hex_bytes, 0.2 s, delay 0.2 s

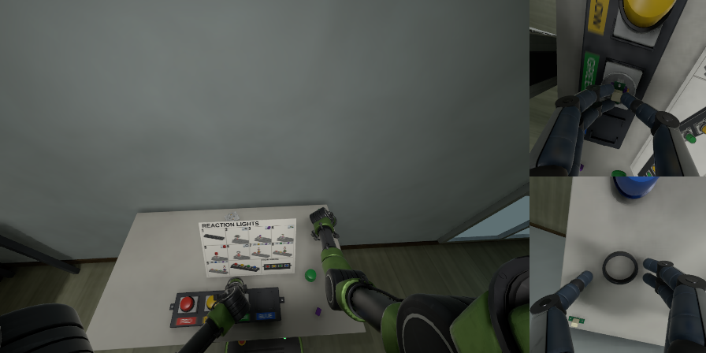R 307 990 462, 0 100 0, -88 0 -47, 70, tips 0 -44 145, 12 43 147, -12 43 147. L -107 960 152, 2 100 -10, -22 10 97, 8, tips 0 12 145, 12 -14 146, -12 -11 146. Base. Camera 1025, 0 75 66, 100 0 0

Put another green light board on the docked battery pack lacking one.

80080080080080080070C8008008008008008008008008007FF801808800800800F098008008008007F3807800800800800800800
